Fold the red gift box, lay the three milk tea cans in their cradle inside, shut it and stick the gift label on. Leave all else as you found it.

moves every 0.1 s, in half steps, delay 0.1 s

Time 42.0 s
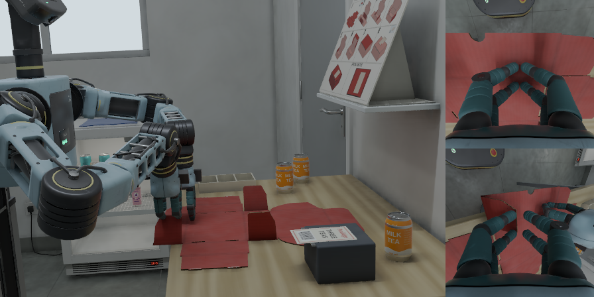C511 R465591543502587548500452587010t519487631i519513631m481513631r481487631e435557447 L470609577500600503502497600002t519509630i519491629m481492629r481508630e448546649

R498454481
R498480492
R499494498498500501500
hold
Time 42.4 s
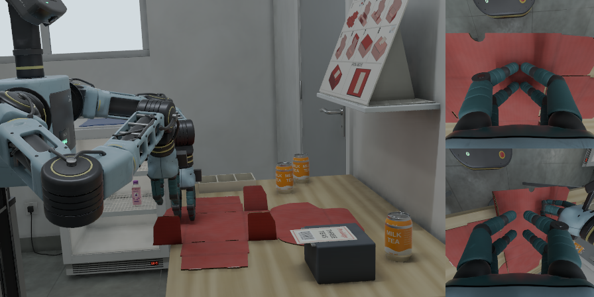C511 R464583539502590544500456590010t519487631i519513631m481513631r481487631e436554446 L470609577500600503502497600002t519509630i519491629m481492629r481508630e448546649

hold
hold
R512504516476500500500t500497500i500503500m500503500r500497500 L500484522
R524508531452500501500 L500460547497500499500
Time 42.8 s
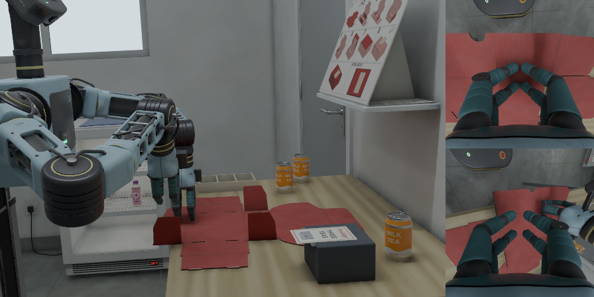C511 R464583539502590543500457590010t519487631i519514631m481513631r481487631e438554448 L470609577500600503502497600002t519509630i519490629m481492629r481508630e447546649

R531512547430500502500t500497500i500502500m500503500e621474642 L499444582491500500500
R528520555423500501500e615448658 L493450612479500501500t500502500i500498501m500498501r500503501
R519552555440500500500e580462630 L480472631457500503500
R511584550463502497500 L471496635439500502500
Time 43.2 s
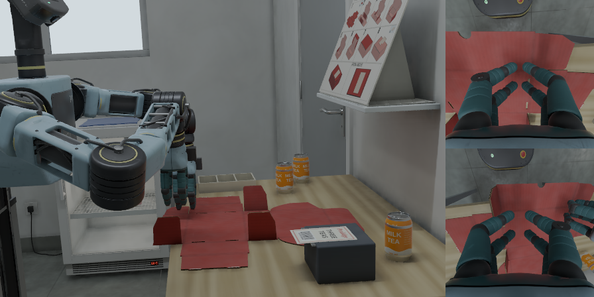C511 R469586545500599514500486599016t519484631i519516631m481516631r481484631e453551465 L470602588500600498502502600008t519512631i519488630m481489631r481511631e440542660

R503600534 L472518613443500501500m500499500r500501500
R500594518 L481532582457498498500
R498574505 L491528546
R500554500 L498516519489498501500
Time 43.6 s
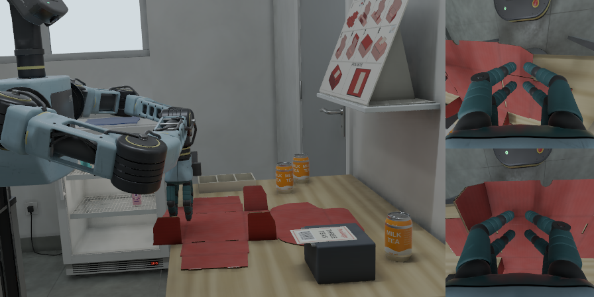C511 R470602552500600497501503600016t519484631i519516631m481516631r481484631e457554477 L466604608500594466502534594010t519513631i519487631m481487631r481513631e411540679

R498538501 L498506505
R498526501
R497516499
hold
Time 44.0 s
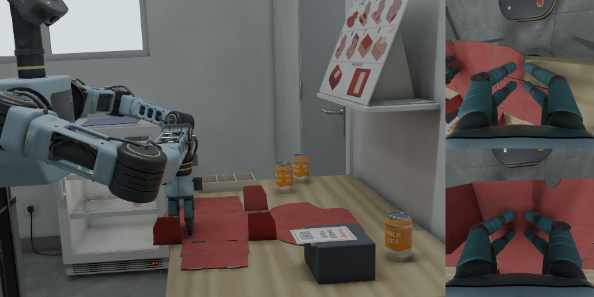C511 R471608552501600498501502600015t519484631i519515631m481515631r481484631e456556478 L466605609499593463501537593010t519513631i519487631m481487631r481513631e409540680

R498510496
Ri500502501m500502501
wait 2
Rm500503501
Rt499500500i500503501
L500500496
hold
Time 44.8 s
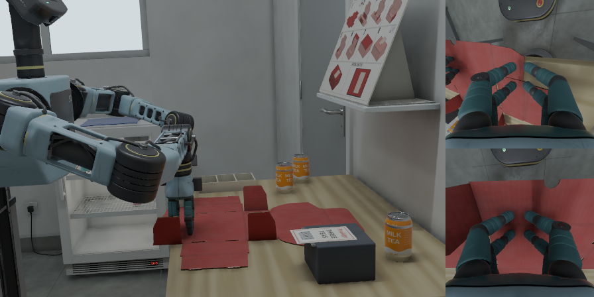C511 R471608552501600498501502600015t518484631i519515630m481515630r481484631e456556478 L465605609499593463501537593010t519513631i519487631m481487631r481513631e410540679

Ri500503502m500504502
Rr500499501
Rt500500501i500504502
hold
Rm500505502
R497510499 L497502499
R496512502500498500500t501499500i500504502 L495510498
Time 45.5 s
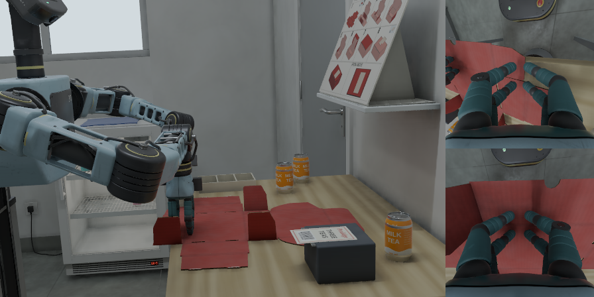C511 R471607552501600498501502600015t518485631i519515631m481515631r481485631e456556478 L465605609499593463501537593010t519513631i519487631m481487631r481513631e410540679

L492514497
Ri500505502 L494514496
Rm500506502r500499500 L497508493
Ri500506502 L498504487
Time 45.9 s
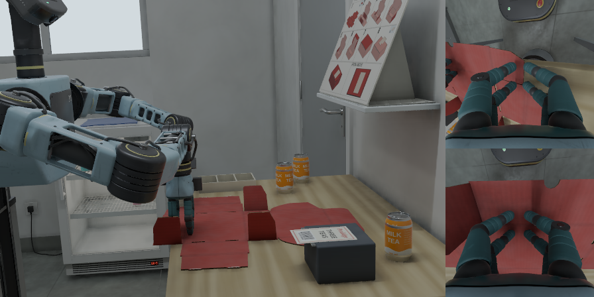C511 R471608552501600498501501600014t519484631i519515631m481515631r481484631e456556478 L465608609499593463501537593010t519513631i519487631m481487631r481513631e410540679

L497500484
Ri500507502m500507502 L497498484
L498498486
L498500486r500499500
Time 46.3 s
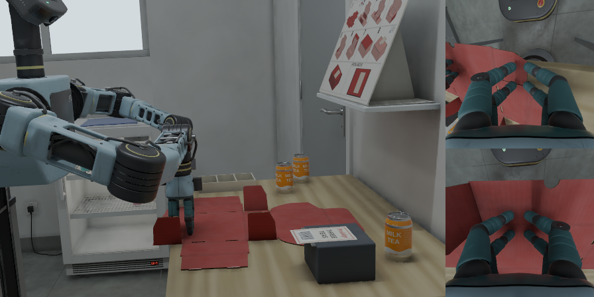C511 R471608552501600499500501600015t519484631i519514631m481515631r481483631e456556478 L464607607500593464501536593010t519514631i519487631m481487631r481514631e411541679

Ri500508502m500508502 L498498487t500499500
L498496487
L498492487t500497500r500496499
Ri500509502m500509502 L499486489t500495499
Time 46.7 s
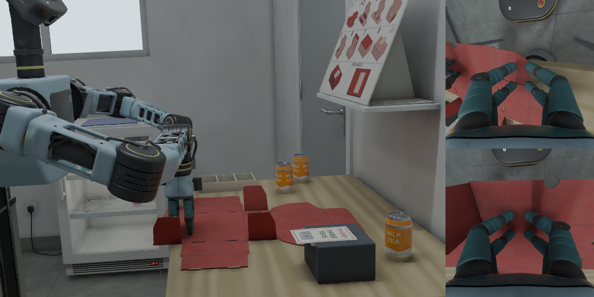C511 R471608552501600498500502600015t519484631i519515630m481515631r481483631e456556478 L464607606499593464501536593014t519517632i519487631m481487631r481517632e412541679

Ri500509503r500501500 L499478489r500493498
Ri500509503m500509503 L498472487t500492498r500492498
Rt500501500i500509503 L498474487t500491497r500491497
L498482487r500490497
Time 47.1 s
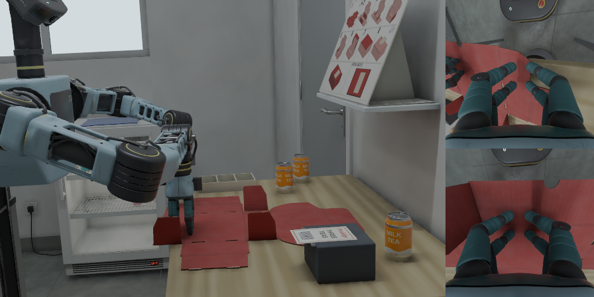C511 R471608552501600498500502600015t519483631i519515631m481516631r481483631e456556478 L464603605499593464501536593014t519517632i519487631m481487631r481517632e412540679

L499492489t500490497r500490497
Ri500510503 Lt500490497r500490497
Rt499501500m500509503 Lt500490497r500490497
Lt500490497r500490497
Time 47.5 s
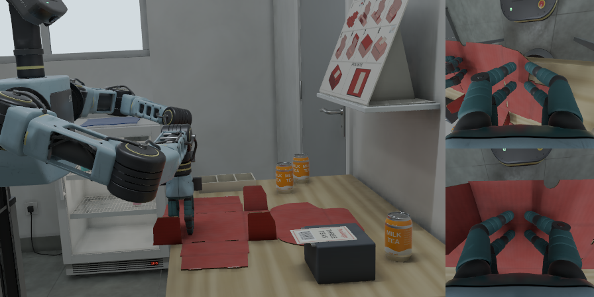C511 R471608552501600498500502600016t519483631i519515631m481515631r481484631e456556478 L464602605499593464501536593011t519515632i519487631m481487631r481515632e412540679

hold
Rt500501500 L500498487t500490496r500490496
R497514499i500511503m500510503 L500486480
L501474473
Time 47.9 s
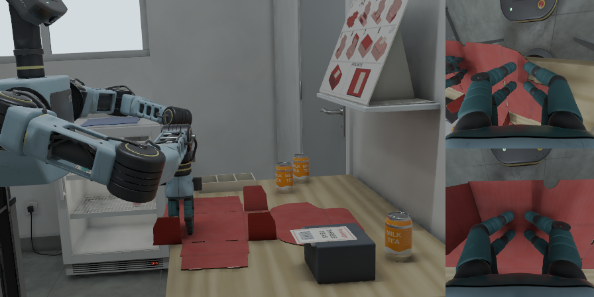C511 R471608552501600498500502600015t518484631i519515631m481515631r481484631e456556477 L464601605499594465501535594010t519513631i519487631m481487631r481513631e412540679

L498466463r500491497
L499464456
L498468450496500500500
Rm500511503 L497476448494500501500t500497500r500496500
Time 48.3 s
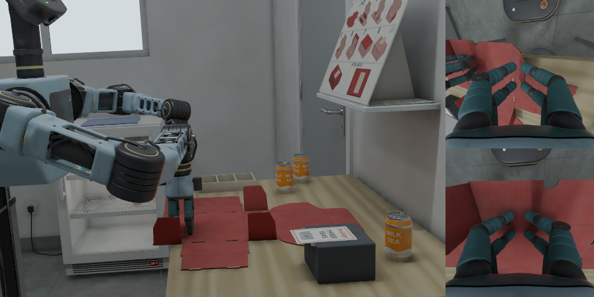C511 R471608552501600499500501600015t518484631i519515631m481515631r481484631e456556477 L464595601500593464501536593004t519507628i519487631m481487631r481507628e414539678

Ri500511503 L497482448491500500500t500501501r500500501e527496487
L497488446487500500500t500504502r500504502e522502490
Rt501500500 L497494446485500501500t500506503r500506503e520506491
L497502448483502501500t500507503r500507503e518508491
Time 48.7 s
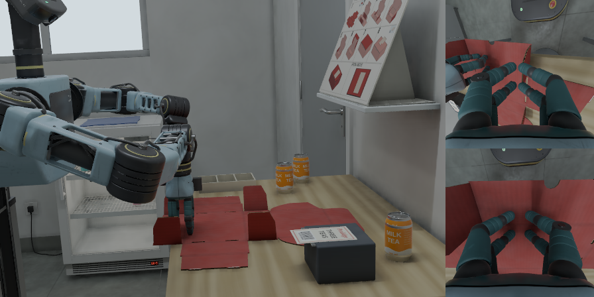C511 R471608552501600499500501600015t518485631i519516631m481516631r481484631e456556477 L464591591500591459501541591003t519506629i519487631m481487631r481506629e419539676

Rt501499500 L497512451483500501500t500507503r500507503e515514490
Rt500499500 L497522453482500500500t500507503r500507503e515518489
Rr500499500 L497530457482500500500t500508503r500508503
L497538461485500501500t500509503r500509503
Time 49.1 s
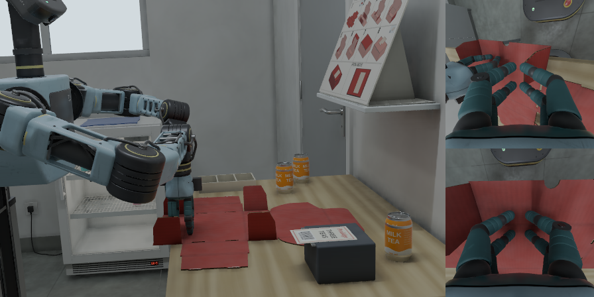C511 R471608552501600499500501600016t519484631i519517631m481517631r481484631e456556477 L464593583499587450502550587004t519507629i519487631m481487631r481507629e422542674

Rm500509503 L497542470t500511503r500511503
L500542476t500508502r500510503
L500536480t500499500r500506502
Ri500510504 L499532485t500496499
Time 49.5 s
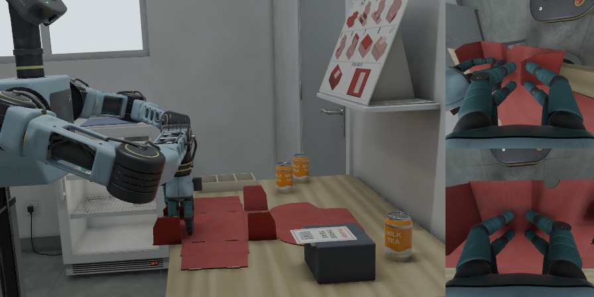C511 R471608552501600499500501600016t519484631i519516631m481516631r481484631e456556477 L464600578499585447501553585013t519517632i519487631m481487631r481517632e424545672

L498524490r500502500
L499516494r500501500
Lr500499499
L501498502r500498499
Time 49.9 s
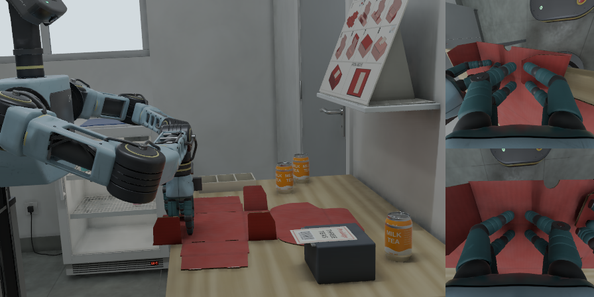C511 R471607552501600499500501600016t519484631i519516631m481516631r481484631e456556477 L464603577499585447501553585010t519513631i519487631m481487631r481518632e425547671

Ri500511503 L501476506r500497499
L502452513504500500500
L503434525509500500500r500497500
L502426537513500500500
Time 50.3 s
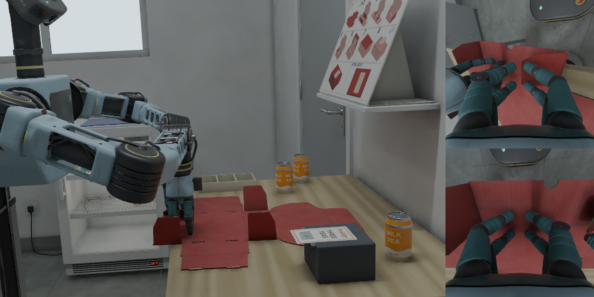C511 R471607552501600499500501600016t519484631i519516631m481516631r481484631e456556477 L464597579499586449501551586010t519513631i519487631m481487631r481515632e424544672

L501418539515500499500
L498418538517502499500
L497440526513502500500
Rm500509502
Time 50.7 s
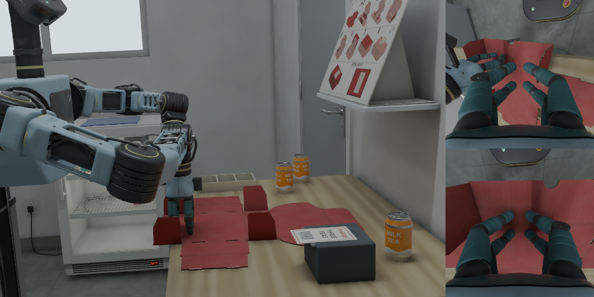C511 R471607552501600499500501600016t519484631i519516631m481516631r481484631e456556477 L464584585500590456502544590010t519513631i519487631m481487631r481513632e423539674

hold
hold
L500498500
hold
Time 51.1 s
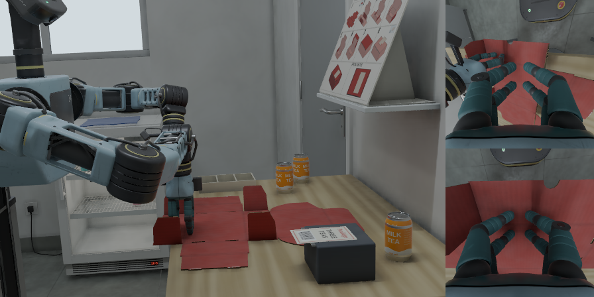C511 R471607552501600499500501600016t519484631i519516631m481516631r481484631e456556477 L464583586499590457502543590010t519513631i519487631m481487631r481513632e423538674

Rm500508502
R497494499t500503499i500497499m500496499r500505498 L508502512
R500456500t500514495i500479491m500479491r500521491 L523506534
R515420490t500524487i500463477m500463477r500535478 L536506556502500499500
R540394477t500526483i500460469m500461470r500537471 L540502570504500498500
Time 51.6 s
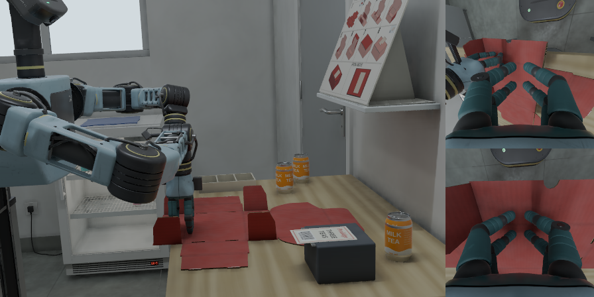C511 R471604552501600499500501600000t519492628i519506628m481506628r481494627e457554478 L466583589499590457502543590010t519513631i519487631m481487631r481513632e421538675

R556402449504500498500t500494503i500509504m500508503r500492504 L541500576
R561424418511500499500t500493504m500508504 L543500577504500500500
R555444392520500500500 L546504578504498500500
R551456374524500500500 L546506578506500499500
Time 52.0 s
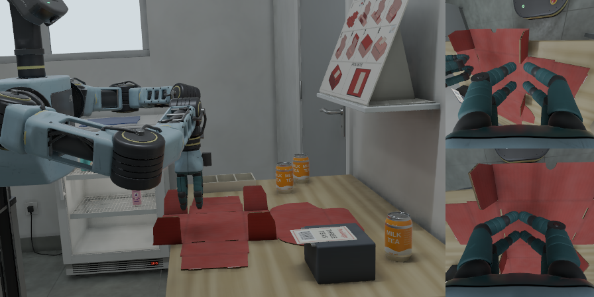C511 R480589544501600502500498600004t519489630i519509630m481510630r481490629e455547468 L473584602499591459502541591010t519513631i519487631m481487631r481513632e418537677

R542468365529500500500r500498501 L547508580506500499500
R531486359530500499500e408486380 L549508579
R522502355530500499500 L549510579504500500500
R518514352530500499500 L549512579506498499500e509498496
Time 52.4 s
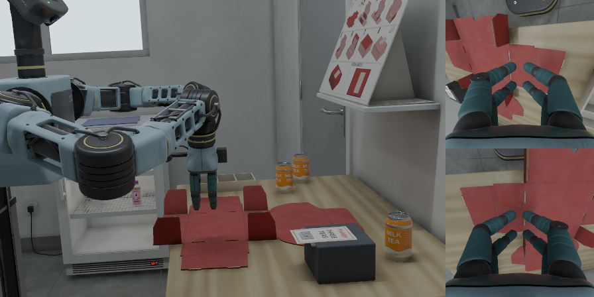C511 R487585522501598519500481598009t519487631i519513631m481513631r481487631e441545447 L482585615499592460502540592010t519513631i519487631m481487631r481513632e417537677

R515514360528500498500 L543512572e511498495
R511510379523500498500 L538510562e511498495
R508506414517500499500 L526508545504500500500e511500495
R504502452 L515504526e507500497
